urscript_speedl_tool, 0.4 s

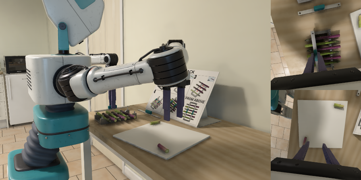R 146 254 849, 0 100 0, 80 0 60, 59. L -129 308 1230, 1 100 0, 51 0 -86, 13. Base. Camera 376, 0 18 98, 100 0 0

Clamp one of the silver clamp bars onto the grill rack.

speedl(in_tool([0.000, 0.000, 0.000, 0.00, 0.00, 0.00]), a=5) # right
rq_move(138) # right
speedl(in_tool([0.000, 0.000, 0.010, 0.00, 0.00, 0.00]), a=5) # left
rq_move(255) # left
set_base([0.000, 0.000, 0.000])
